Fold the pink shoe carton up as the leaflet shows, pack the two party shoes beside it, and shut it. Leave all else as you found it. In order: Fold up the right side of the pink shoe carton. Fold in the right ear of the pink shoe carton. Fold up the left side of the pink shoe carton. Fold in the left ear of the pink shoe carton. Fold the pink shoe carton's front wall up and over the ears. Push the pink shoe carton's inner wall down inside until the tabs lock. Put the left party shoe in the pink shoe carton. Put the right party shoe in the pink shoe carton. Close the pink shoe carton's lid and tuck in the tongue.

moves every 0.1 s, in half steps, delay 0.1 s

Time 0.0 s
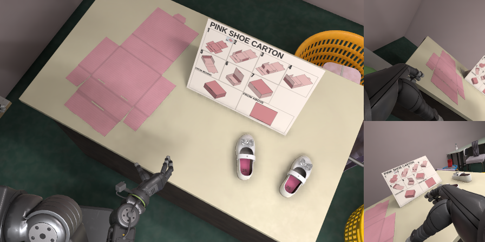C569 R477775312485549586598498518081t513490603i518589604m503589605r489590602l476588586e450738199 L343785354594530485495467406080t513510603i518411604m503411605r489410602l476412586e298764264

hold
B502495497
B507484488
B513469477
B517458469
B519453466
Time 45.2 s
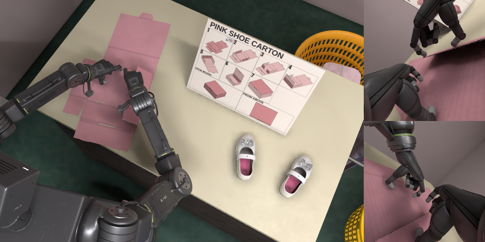C569 R451809400487592536467462586036t509506595i513574597m505536562r492534555l482533550e492784296 L431818411519597514422524442037t512495596i513426597m505463562r492466556l482467550e350772343

R572454470505458503500t507496502 Lt506506501
R571468437507460505500
R553490403507464507500t499501499 Lt504505502
R525504376507470507500t496502498 Lt504505502
R504512364509476508500t496502498 Lt504505502
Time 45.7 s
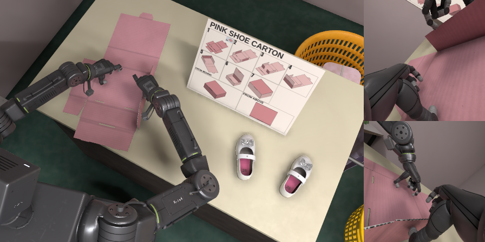C569 R463804386474590535445457571040t515503597i513574597m505536562r492534555l482533550e515772286 L431818411519597514422523442038t514496595i513426597m505463562r492466556l482467550e349772343

R490514359509482508500 Lt504505502
R486516366508486510500 Lt504504502
R488510404504490508500
Lt504504502
Lt504504502
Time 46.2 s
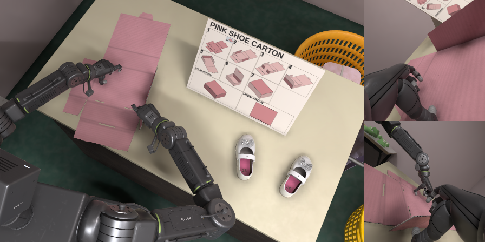C569 R461806363467587537441450564038t513504596i513574597m505536562r492534555l482533550e522769269 L431818411519597514422523442038t513495595i513426597m505463562r492466556l482467550e349772343

hold
R498500499 Lt503504502
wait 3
R499502502
hold
hold
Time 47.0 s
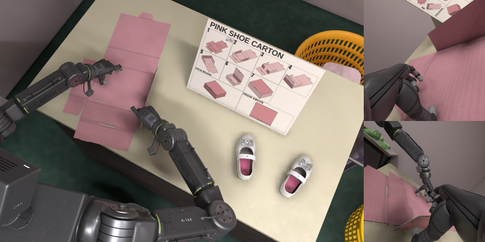C569 R461806363466587536441450564038t513504596i513574597m505536562r492534555l482533550e523769267 L431818411519597514422523442038t513495595i513426597m505463562r492466556l482467550e349772343

Lt503503501
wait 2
R470496501500504500500
R443492504500508500500
R425490514502514501500
R428492523502520501500 Lt503502502
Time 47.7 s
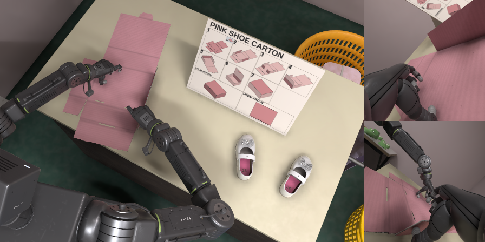C569 R456806363467587537443450565038t513504596i513574597m505536562r492534555l482533550e522770269 L431818411519597514422523442038t513495594i513426597m505463562r492466556l482467550e349772343

R436496536500526500500
R444500546501532498500t500501500
R455500561501536498500
R465500571501538498500
R482500582500538500500
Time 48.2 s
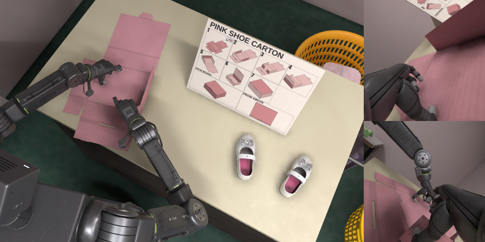C569 R443805372475586544457450575038t513504596i513574597m505536562r492534555l482533550e504787271 L431818411519597514422523441037t513495594i513426597m505463562r492466556l482467550e349772343

R496504587500538500500 Lt502502502
R512508588500538500500
R527512584501536498500
R542512576501532498500
R549510563501528498500
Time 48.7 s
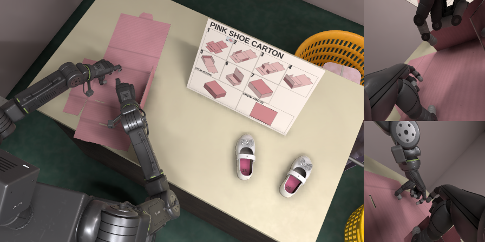C569 R444806390486586548478450584038t513505596i513574597m505536562r492534555l482533550e483795281 L431818411519597514422523441037t513494594i513426597m505463562r492466556l482467550e349772343

R538508541e486496524
R517504517t499500500e498496510
R485500483499496497500
R460494453500486500500
R453490424500478500500
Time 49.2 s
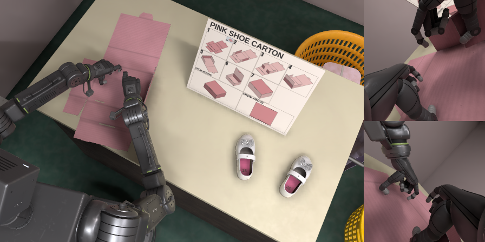C569 R448807395491586550485450585038t512505596i513574597m505536562r492534555l482533550e480795285 L431818411519597514422523441037t513494594i513426597m505463562r492466556l482467550e349772343

R462484408500474500500
R482476407494474498500 Lt501502502
R500462422488476496500
R504444473480482494500
R501434527474488492500
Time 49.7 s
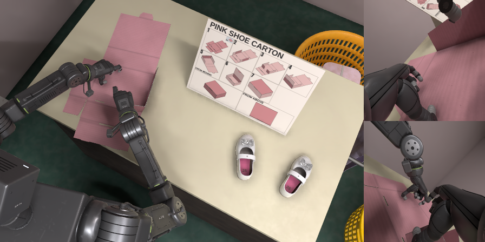C569 R443801377485589543469454583038t512505596i513574597m505536562r492534555l482533550e491793276 L431818411519597514422523441037t512494594i513426597m505463562r492466556l482467550e349772343

R502442577476492493500t501500500
R512458606480494494500
R524476619485496494500
R533486618487496494500
R526492586
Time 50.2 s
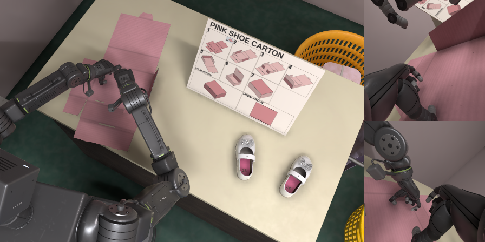C569 R445793395487595530464468587038t513505596i513574597m505536562r492534555l482533550e491785296 L431818411519597514422523441037t513494594i513426597m505463562r492466556l482467550e349772343

hold
R507498515
hold
Lt501502502
hold
Lt501502502
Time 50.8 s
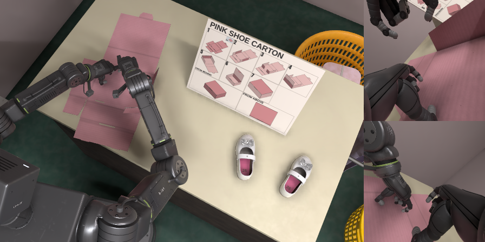C569 R448792403489595528462470588038t513505596i513574597m505536562r492534555l482533550e489779305 L431818411519597514422523441037t513494594i513426597m505463562r492466556l482467550e349772343

hold
R502502501
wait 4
Rt500498502i500503503m500500504
Rt500494506i502508507m499504519
Rt502489507i504512507m499523536
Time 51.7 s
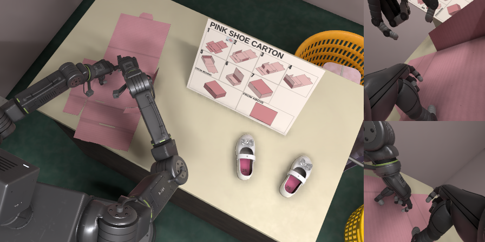C569 R448792403489595528462470588040t513503597i513576599m505536565r492534555l482533550e489779305 L431818411519597514422523441037t513494594i513426597m505463562r492466556l482467550e349772343

Rt501488505i505511504m499544537
Ri505506501m500547522
Rt499496500m502532506
Ri502500500m501515500
Rt499499500 Lt500502502
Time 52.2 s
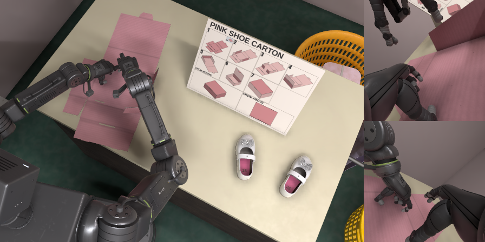C569 R448792403489595528462470588081t514490603i519589604m505586605r492534555l482533550e489779305 L431818411519597514422523441037t513494594i513426597m505463562r492466556l482467550e349772343

hold
hold
R503512524497512501500 L485488504505510493500
R506526548496524499500 L464464509507520490500
R507544556496526499500e470486533 L435454513506530487500
R505556545497518498500e479486527 L409456508506534487500
